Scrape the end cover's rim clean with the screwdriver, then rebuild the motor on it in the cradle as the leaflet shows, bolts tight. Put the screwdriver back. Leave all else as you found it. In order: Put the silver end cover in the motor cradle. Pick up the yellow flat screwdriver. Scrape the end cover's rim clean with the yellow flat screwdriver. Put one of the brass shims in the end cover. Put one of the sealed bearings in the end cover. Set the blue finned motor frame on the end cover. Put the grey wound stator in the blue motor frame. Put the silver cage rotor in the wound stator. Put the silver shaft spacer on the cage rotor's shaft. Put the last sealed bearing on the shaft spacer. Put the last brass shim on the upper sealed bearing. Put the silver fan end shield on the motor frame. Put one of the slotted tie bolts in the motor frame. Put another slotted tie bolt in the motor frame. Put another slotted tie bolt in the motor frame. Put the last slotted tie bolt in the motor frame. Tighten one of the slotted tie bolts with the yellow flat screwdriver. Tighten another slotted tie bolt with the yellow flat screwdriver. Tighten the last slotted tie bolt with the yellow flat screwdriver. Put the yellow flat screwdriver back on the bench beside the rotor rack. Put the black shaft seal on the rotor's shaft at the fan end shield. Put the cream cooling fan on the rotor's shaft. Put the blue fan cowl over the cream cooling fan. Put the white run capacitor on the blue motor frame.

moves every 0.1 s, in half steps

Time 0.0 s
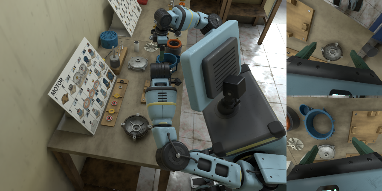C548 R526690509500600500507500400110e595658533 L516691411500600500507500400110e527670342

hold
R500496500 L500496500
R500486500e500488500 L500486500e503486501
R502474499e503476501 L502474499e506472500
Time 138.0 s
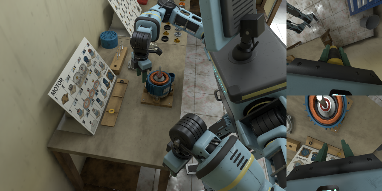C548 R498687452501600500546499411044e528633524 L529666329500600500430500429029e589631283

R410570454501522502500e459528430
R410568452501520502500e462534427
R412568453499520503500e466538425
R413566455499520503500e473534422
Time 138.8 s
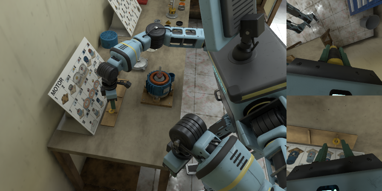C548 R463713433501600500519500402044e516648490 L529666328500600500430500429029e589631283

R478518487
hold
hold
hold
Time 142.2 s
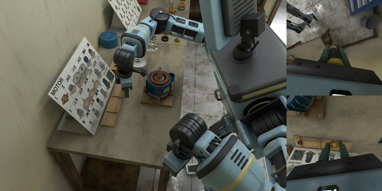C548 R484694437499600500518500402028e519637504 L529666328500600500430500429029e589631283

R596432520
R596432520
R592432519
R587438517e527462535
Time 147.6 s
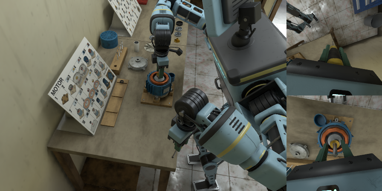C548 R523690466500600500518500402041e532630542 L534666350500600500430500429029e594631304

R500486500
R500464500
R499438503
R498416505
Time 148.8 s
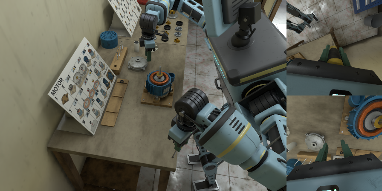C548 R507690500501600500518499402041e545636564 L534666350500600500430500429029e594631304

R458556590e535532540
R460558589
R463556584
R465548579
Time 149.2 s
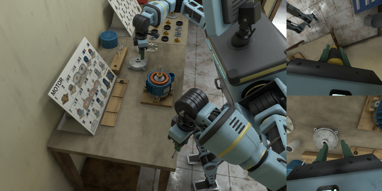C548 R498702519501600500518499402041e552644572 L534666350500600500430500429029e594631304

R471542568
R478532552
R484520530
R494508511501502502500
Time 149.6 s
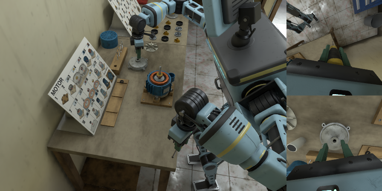C548 R494708528500600500518500402041e555647575 L534666350500600500430500429029e594631304

hold
hold
hold
hold
R497520499500500500506
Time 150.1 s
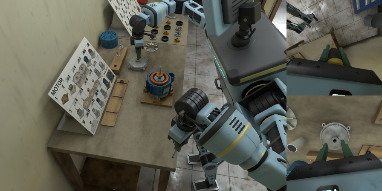C548 R494708528500600500517500402041e555647575 L534666350500600500430500429029e594631304

R494538496
R496544495e494506496
R497536499
R500520500
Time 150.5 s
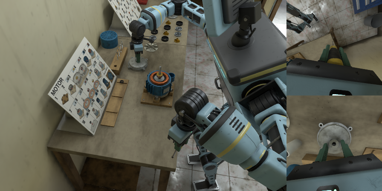C548 R493716528500600500517500402041e554649574 L534666350500600500430500429029e594631304

R502508499
hold
hold
hold
R500500500500498500460
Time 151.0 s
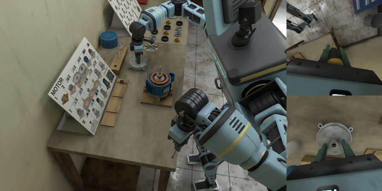C548 R493717528500600500517500402047e554650574 L534666350500600500430500429029e594631304

R500500500500498500460
R500500500500500500460
hold
hold
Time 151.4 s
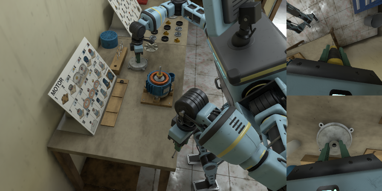C548 R493717528500600500518500402031e554650574 L534666350500600500430500429029e594631304

hold
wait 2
R500474500500502500500
R501446497500506500500
R502418488500514500500
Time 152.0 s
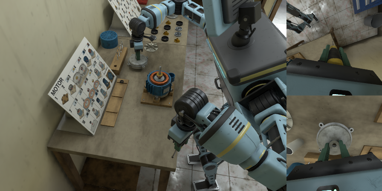C548 R494710527500600500514500401031e554648574 L534666350500600500430500429029e594631304

R505400481500522500500
R510390470500526500500e494458491
R514390464500528500500e491454484
R517390461500528500500e491452482
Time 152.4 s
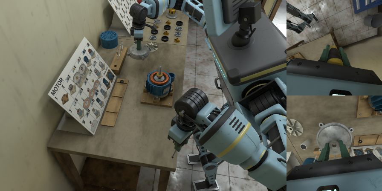C548 R496686521500600500494500400031e553640572 L534666350500600500430500429029e594631304

R518390458500526500500
R517394452500526500500
R519404441500528500500
R526426425500528500500
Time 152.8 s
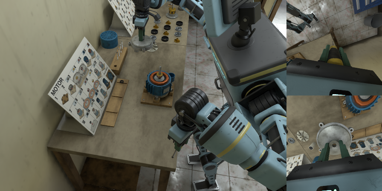C548 R500664509500600500473500404031e550630566 L534666350500600500430500429029e594631304

R533448409500526500500e476454456
R536476397500526500500e474458450
R539498392500528500500e470468447
R539512398499526498500e470476445
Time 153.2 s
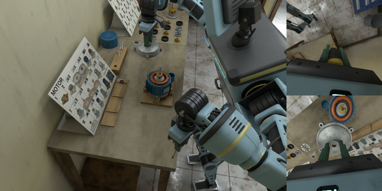C548 R509660486500600501454500411031e543621555 L534666350500600500430500429029e594631304

R536512408498524501500
R527514429498518501500
R520510449497512499500
R509506473499508498500
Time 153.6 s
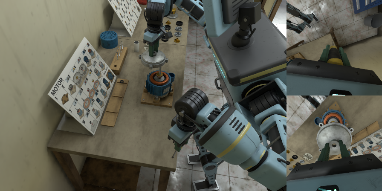C548 R515663472500600500444500417031e539618545 L534666350500600500430500429029e594631304

R501502493500502500500
hold
hold
hold
hold
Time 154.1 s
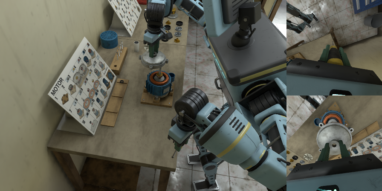C548 R514663472500600500443500418031e538618545 L534666350500600500430500429029e594631304

R519498484500498500500
R539502469500496500500
R543524468500494500500
R533546476e492506490
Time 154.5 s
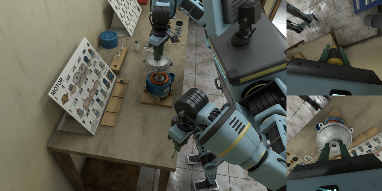C548 R521666467500600500446500416031e537617542 L535666350500600500430500429029e594631304

R517550489500498500500
R506540498
R501532502
R501524502
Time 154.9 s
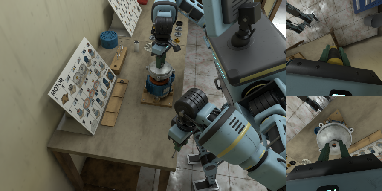C548 R523675465500600500446500416031e535620542 L534666350500600500430500429029e594631304

R500512500
hold
hold
hold
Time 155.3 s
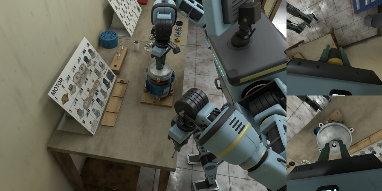C548 R523677465500600500446500416031e535621542 L534666350500600500430500429029e594631304

R500518500
R500538500
R500542500
R502536499
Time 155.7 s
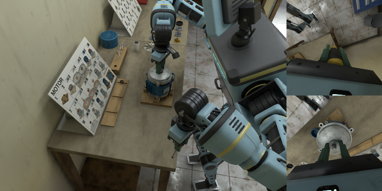C548 R523685465500600500446500416031e534624542 L534666350500600500430500429029e594631304

R502528499
R502520499
R500510500
hold
hold
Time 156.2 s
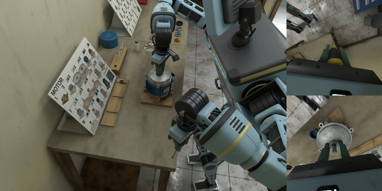C548 R523687465500600500446500416031e533626542 L535666350500600500430500429029e594631304

R500512500500500500517
hold
hold
hold
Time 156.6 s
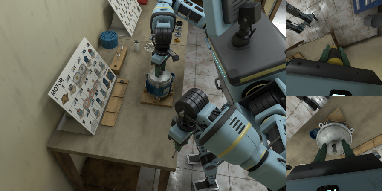C548 R523688465500600500446500416048e533626542 L535666350500600500430500429029e594631304

R500504500e502494499
R500480500e506484500
R498450501e511474500
R489422511500498500500
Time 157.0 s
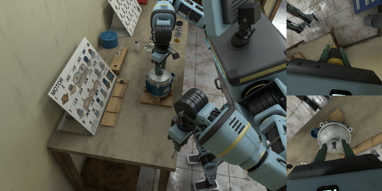C548 R523683465500600500446500416048e534623542 L534666350500600500430500429029e594631304

R476416527500496500500
R451454554500494500500
R426500579500492500500
R415528590500492500500e516536550
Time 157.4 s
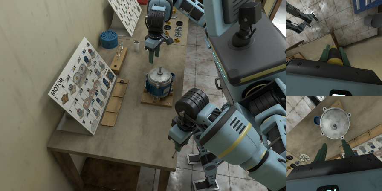C548 R513672476500600500450500413048e538623549 L535666350500600500430500429029e594631304

R415536588500492500500e515534542
R418538587500490500500e512534534
R418538587503490501500e509532527
R416536587501492502500e502528516
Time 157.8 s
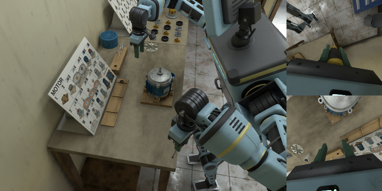C548 R494680495500600499456500410048e541631557 L534666350500600500430500429029e594631304

R416540587501492502500e501528513
R416540585501492502500e492526501
R416540585501492502500e484526493
R419536582501492502500e481522484
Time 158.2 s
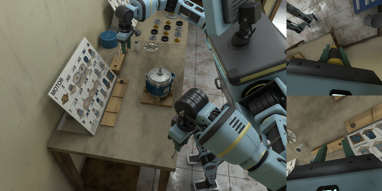C548 R476689514500600499462499408048e539637558 L534666350500600500430500429029e594631304

R427532577503492501500e478520478
R442526560501494502500e481518480
R458518541501496502500e484512481
R476508520
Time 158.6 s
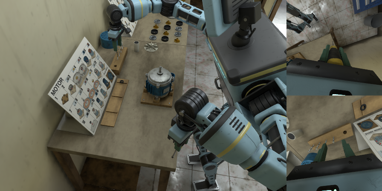C548 R463694528500600499466499406048e535640553 L534666350500600500430500429029e594631304

hold
hold
R499500498
hold
hold
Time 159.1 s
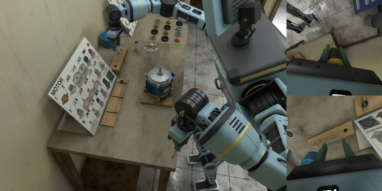C548 R462695529500600500466500406048e535641553 L534666350500600500430500429029e594631304

hold
R501512502500500500476
R499524503
R500532504
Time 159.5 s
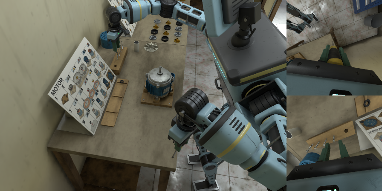C548 R462698529500600500466500406024e535642553 L534666350500600500430500429029e594631304

R499536503
R501532502
R501524502
hold
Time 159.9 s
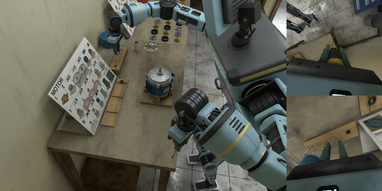C548 R462705529500600500466500406024e535645553 L534666350500600500430500429029e594631304

R500504500
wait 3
R500500500500500500476
hold
hold
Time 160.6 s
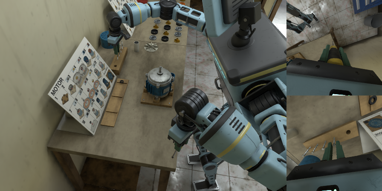C548 R462705529500600500466500406009e535645553 L534666350500600500430500429029e594631304

hold
hold
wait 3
R500474500
R500448500
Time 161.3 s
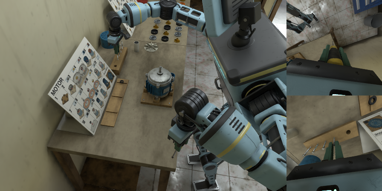C548 R462703529500600500466500406008e535645553 L534666350500600500430500429029e594631304

R502438499e500470496
R502450499e502470495
R500470500e500482496
Re499498498
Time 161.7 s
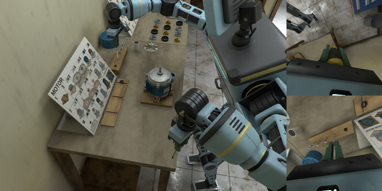C548 R462692529500600500466500406008e535639553 L534666350500600500430500429029e594631304

hold
hold
hold
R505486481500498500500
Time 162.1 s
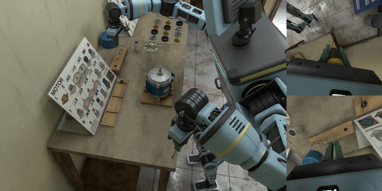C548 R462692529500600500466500406008e535639553 L534666350500600500430500429029e594631304

R510472460500496500500
R514456438500494500500
R519448423500494500500
R526444414500494500500
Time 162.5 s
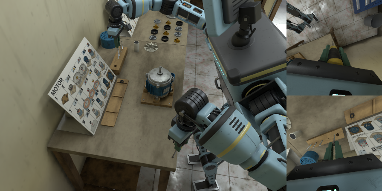C548 R466682514499600500471500404008e534635550 L534666350500600500430500429029e594631304

R532444412500494500500e494468474
R540450411499494498500e499462475
R550454411499492498500
R558460414500492500500
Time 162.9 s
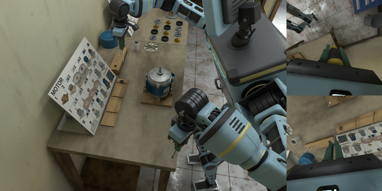C548 R476671495499600500476500403008e534628545 L534666350500600500430500429029e594631304

R566472418500494500500
R574478421497494499500
R580484425497494499500
R581490433499494498500e504478490
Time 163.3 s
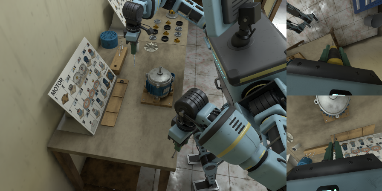C548 R492666478499600500480500402008e534624542 L534666350500600500430500429029e594631304

R578492441500494500500
R561494454500494500500
R544498470
R522500485
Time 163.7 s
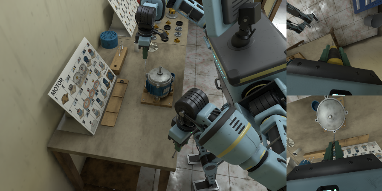C548 R505665469499600500483500401008e534621540 L534666350500600500430500429029e594631304

hold
R500500500
hold
hold
R507510497
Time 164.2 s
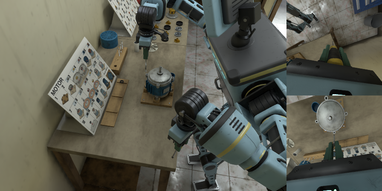C548 R505665469499600500483500401008e534621540 L534666350500600500430500429029e594631304

R514520492
R511524496
R504522499
R500514500
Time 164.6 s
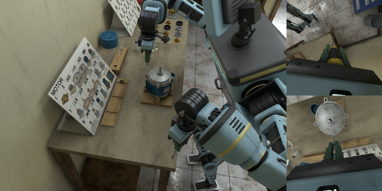C548 R507670468499600500483500401008e534622540 L534666350500600500430500429029e594631304

hold
hold
hold
R500526500
R500552500
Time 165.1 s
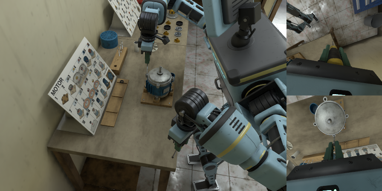C548 R507673468499600500483500401008e533624540 L535666350500600500430500429029e594631304

R498560501e493522505
R500556500e495518504
R500542500
R502528499
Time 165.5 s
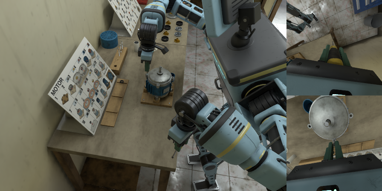C548 R507685468500600500483500401008e532628541 L534666350500600500430500429029e594632304

R500512500
hold
hold
R500500500500500500516
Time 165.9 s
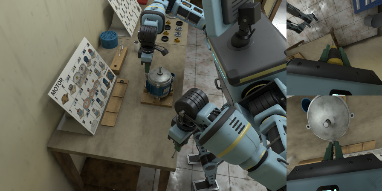C548 R507686468499600500483500401008e532629541 L534666350500600500430500429029e594632304

hold
hold
hold
R500494500
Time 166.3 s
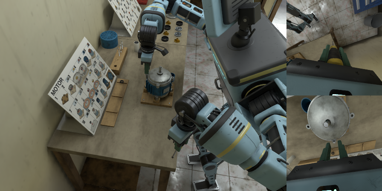C548 R507686468499600500483500401024e532629541 L534666350500600500430500429029e594632304

R499472503
R494452511500502500500
R474460543500504500500
R455480576500506500500e522504545
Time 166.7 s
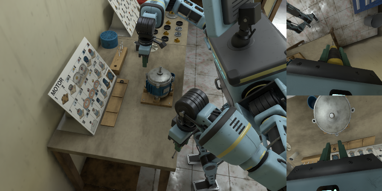C548 R503679474499600500481500402024e533627544 L535666350500600500430500429029e594632304

R442504597500508500500e525514552
R440522602500508500500e525522552
R440530602500506500500e520530544
R441528599500506500500e519522536
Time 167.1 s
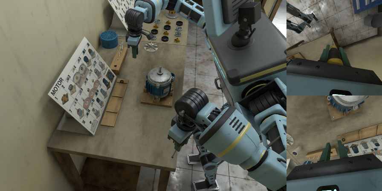C548 R490683497500600499476499403024e539632555 L534666350500600500430500429029e594631304

R441528601502508499500
R440524602500508500500
R440530602500506500500
R441530601501506502500
